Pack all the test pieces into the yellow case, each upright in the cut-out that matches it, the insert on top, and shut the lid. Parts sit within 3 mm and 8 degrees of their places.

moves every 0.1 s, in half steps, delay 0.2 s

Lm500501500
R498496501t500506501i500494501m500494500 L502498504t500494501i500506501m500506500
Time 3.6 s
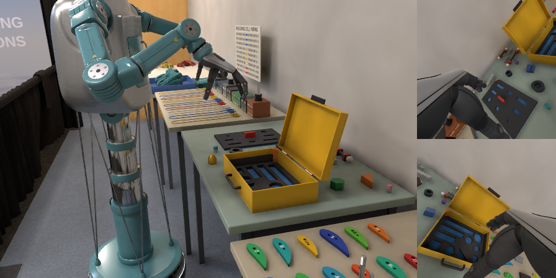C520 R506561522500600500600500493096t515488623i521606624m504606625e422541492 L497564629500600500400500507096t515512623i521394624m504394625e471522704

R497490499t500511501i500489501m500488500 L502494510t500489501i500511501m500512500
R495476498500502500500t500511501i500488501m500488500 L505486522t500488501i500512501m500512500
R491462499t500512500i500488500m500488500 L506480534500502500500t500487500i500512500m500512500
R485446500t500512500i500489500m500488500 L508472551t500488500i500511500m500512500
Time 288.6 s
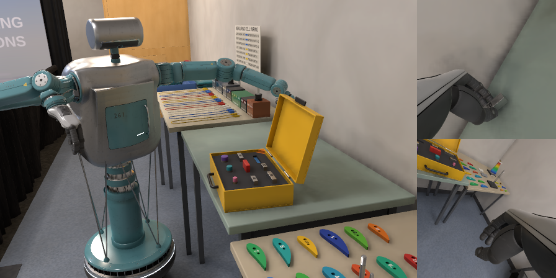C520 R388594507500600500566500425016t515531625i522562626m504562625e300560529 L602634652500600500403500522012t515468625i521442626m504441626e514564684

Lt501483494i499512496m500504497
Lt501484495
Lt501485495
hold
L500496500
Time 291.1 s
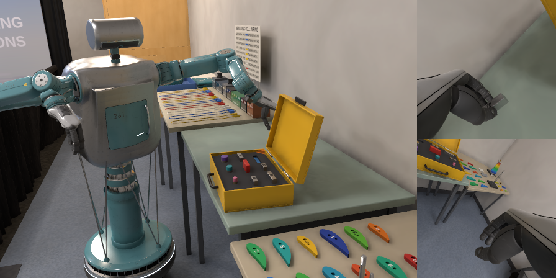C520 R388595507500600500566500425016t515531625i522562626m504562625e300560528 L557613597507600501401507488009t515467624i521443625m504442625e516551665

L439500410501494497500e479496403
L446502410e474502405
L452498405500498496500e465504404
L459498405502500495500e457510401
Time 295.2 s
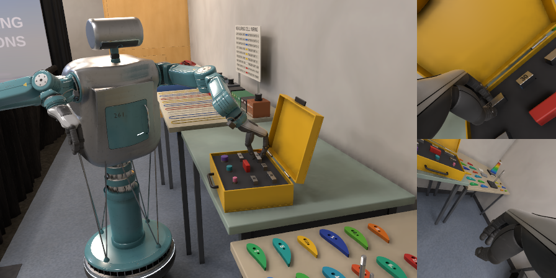C520 R388594507500600500566500425016t515531625i522562626m504562625e300560529 L535621541503600499401502484010t516467624i521442626m504441625e493562608

L500500500t500503500i500498500m500498500
L500496500t500504500i500498499m500498499
L499490498m500498500
L499480498t500501500i500496500m500498500
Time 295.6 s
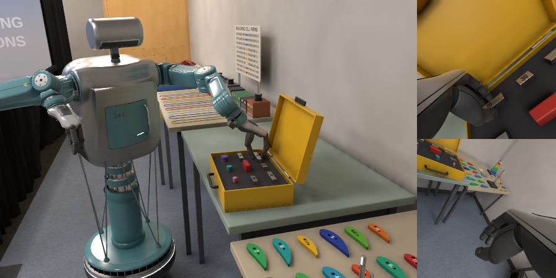C520 R388595507500600500566500425016t515531625i522562626m504562625e300560529 L535621541502600499401502484014t516469624i521441626m504440625e493562608

L497472497t500499500
L494470496m500498500
L491474495502500499500m500499500
L491482495
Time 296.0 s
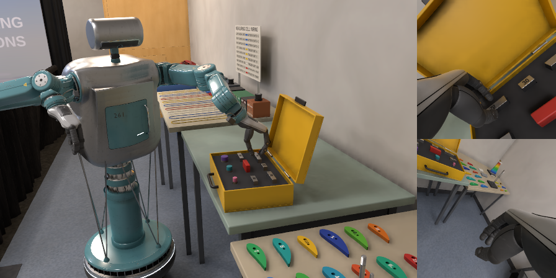C520 R388594507500600500566500425016t515531625i522562626m504562625e300560529 L534616540503600499401502484019t516471624i521436625m504437625e493560608

L492490497500500500500e497486497
hold
L500498500
hold
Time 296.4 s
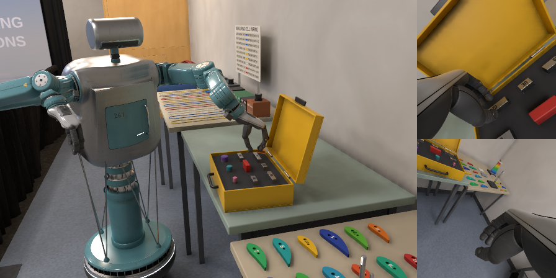C520 R388595507500600500566500425016t515531625i522562626m504562625e300560529 L532613539503600499401503484019t516470624i521436625m504436625e491558608

hold
hold
L499498503500502500500t500506500i500494500m500493500
L499494503500506500500t500512500i500488500m500488500
L500490504497512499500t500514500i500486500m500486500
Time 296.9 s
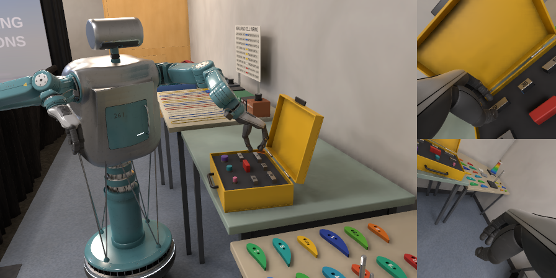C520 R388594507500600500566500425016t515531625i522562626m504562625e300560529 L532613539503600499401503484020t516470624i521436625m504436625e491557608

L500488506497516499500
L499484509498520501500
L498478512498526501500
L495472515498532501500
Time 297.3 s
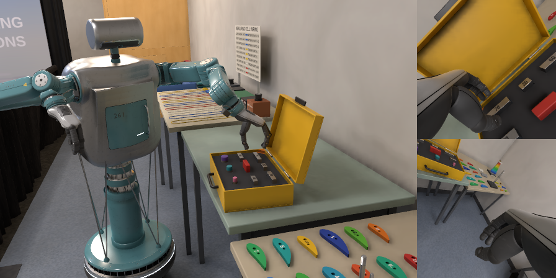C520 R388594507500600500566500425016t515531625i522562626m504562625e300560529 L532610540503600498400503494048t515484624i521421625m504421625e496555612

L493468520496536500500
L490468523496536502500
L489468526496532502500
L484470530497528503500
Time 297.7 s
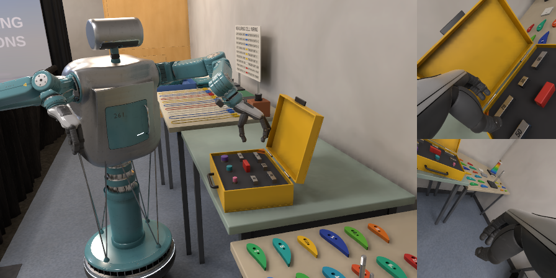C520 R388595507500600500566500425016t515531625i522562626m504562625e300560529 L531604544503600495402504517050t515485624i521421625m504421625e503550622

L479470539499522503500e522478560
L477476555501512502500e520476563
L480482571502502504500e519482568
L493490589503498503500e519488579
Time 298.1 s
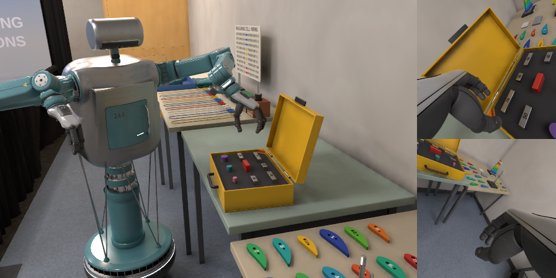C520 R388595507500600500566500425016t515531625i522562626m504562625e300560529 L527598551500600493407503535050t515485624i521421625m504421625e509546635

L507494601505498502500
L513496605507504501500
L511494601507512501500
L501490591505520502500
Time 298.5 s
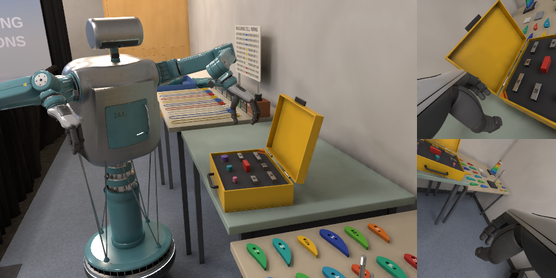C520 R388594507500600500566500425016t515531625i522562626m504562625e300560529 L526596570499600495407501536050t515485624i521421625m504421625e514543652

L489488578503526501500
L478486567503532501500
L471484562503536501500
L466484555501538502500
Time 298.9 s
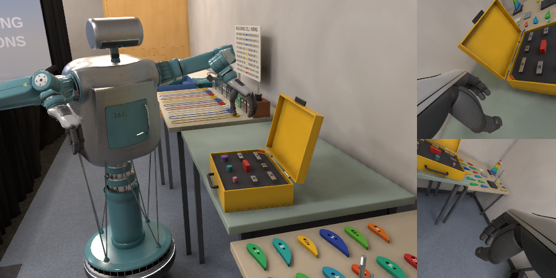C520 R388595507500600500566500425016t515531625i522562626m504562625e300560529 L526594587499600497412500548050t515485624i521421625m504421625e515546674

L463486552501538502500
L460488549499536503500
L459492547499534503500
L459496547499530503500
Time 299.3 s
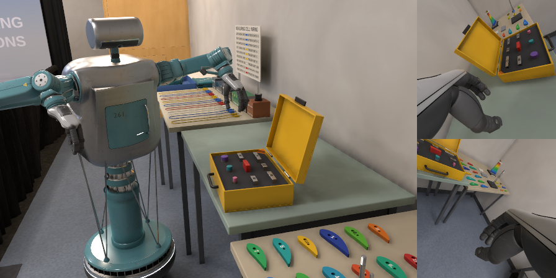C520 R388594507500600500566500425016t515531625i522562626m504562625e300560529 L518590601498600498431500572050t515485624i521421625m504421625e511550690

L461502548499526503500
L471510546
L483518542500500500500
L497520534503488497500
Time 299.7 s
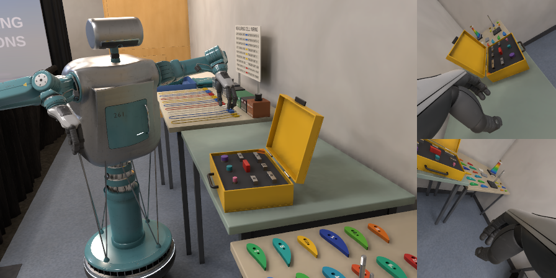C520 R388595507500600500566500425016t515531625i522562626m504562625e300560529 L510590610496600497446500584050t515485624i521421625m504421625e506556703

L511518526503482497500
L518512517503482497500
L522508511503482497500
L518504506503488497500
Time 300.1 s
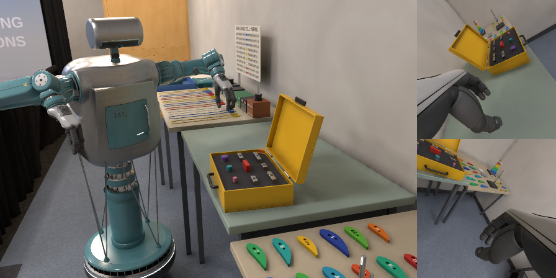C520 R388595507500600500566500425016t515531625i522562626m504562625e300560529 L510594618498600498440501580050t515485624i521421625m504421625e502560710

L512502504504492498500
hold
hold
hold
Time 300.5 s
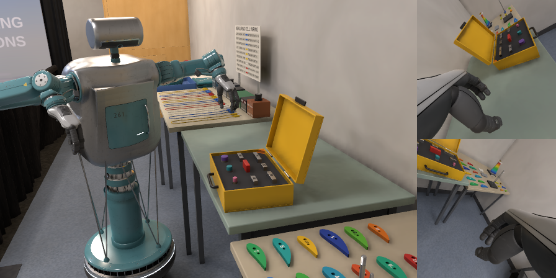C520 R388594507500600500566500425016t515531625i522562626m504562625e300560529 L513594619500600500434500575050t515485624i521421625m504421625e502560709

B503499502
B512495506
B524491513
B536487520
B545483525
